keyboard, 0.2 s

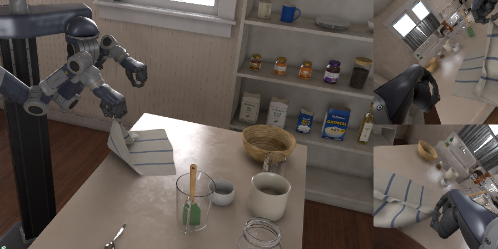R -206 725 1326, 3 100 -8, 98 -5 -19, 0, tips 18 37 106, 19 50 107, 6 45 62, -10 43 56, -22 42 51. L -143 725 1620, 35 92 -19, -74 39 54, 0, tips 17 -41 106, 19 -50 108, 7 -45 63, -10 -43 56, -22 -42 51. Camera 904, 4 48 88, 100 -7 0

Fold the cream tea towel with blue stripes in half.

L> thumb -1 6 5 index -2 -6 5 ring 0 0 1
